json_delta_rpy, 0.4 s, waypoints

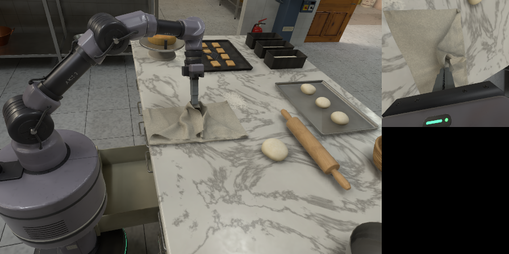R 141 -545 971, -43 0 -90, -90 0 43, 2. Camera -628 -283 1533, 72 -24 -65, -25 -97 9

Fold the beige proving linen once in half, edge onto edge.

{"arm": {"position": {"x": 24.5, "y": -0.2, "z": -48.0}, "rotation": {"roll": -0.5, "pitch": 1.0, "yaw": 0.0}, "grip": 0.00}}
